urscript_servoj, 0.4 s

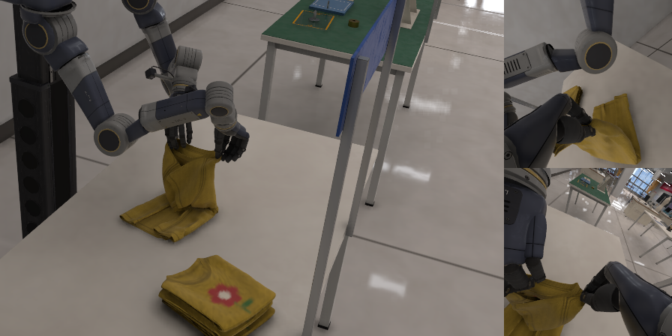R joints -1 44 -7 74 42 -109 -52, 500 -60 191, -18 -3 -98, 19 98 -6, 0, tips 17 44 125, 18 51 125, 4 51 127, -12 47 121, -28 49 109. L joints 22 26 -64 113 38 -78 -24, 364 -66 183, 16 -10 -98, -19 97 -13, 0, tips 14 -41 126, 20 -52 126, 6 -50 127, -13 -47 122, -28 -49 109. Torso joints 656. Base. Camera 1102 -1484 1051, -29 82 -50, 91 39 11
servoj([-0.0213, 0.7628, -0.1158, 1.2869, 0.7318, -1.9055, -0.9091]) # right
rq_move(255) # right
set_thumb([0.017, 0.044, 0.125]) # right
set_index([0.018, 0.051, 0.125]) # right
set_middle([0.004, 0.051, 0.127]) # right
set_ring([-0.012, 0.047, 0.121]) # right
set_little([-0.028, 0.049, 0.109]) # right
servoj([0.3832, 0.4460, -1.1127, 1.9722, 0.6637, -1.3649, -0.4243]) # left
rq_move(255) # left
set_thumb([0.014, -0.041, 0.126]) # left
set_index([0.020, -0.052, 0.126]) # left
set_middle([0.006, -0.050, 0.127]) # left
set_ring([-0.013, -0.047, 0.122]) # left
set_little([-0.028, -0.049, 0.109]) # left
set_torso([0.656])
set_base([0.000, 0.000, 0.0000])

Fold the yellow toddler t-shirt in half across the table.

servoj([0.0376, 0.7154, -0.0850, 1.3248, 0.7643, -1.9245, -0.9655]) # right
set_thumb([0.019, 0.070, 0.113]) # right
set_index([0.019, 0.036, 0.119]) # right
set_middle([0.005, 0.040, 0.122]) # right
servoj([0.2546, 0.5032, -1.1111, 1.9292, 0.6014, -1.3645, -0.3055]) # left
set_thumb([0.019, -0.072, 0.112]) # left
set_index([0.019, -0.033, 0.118]) # left
set_middle([0.005, -0.039, 0.121]) # left
set_little([-0.028, -0.050, 0.109]) # left
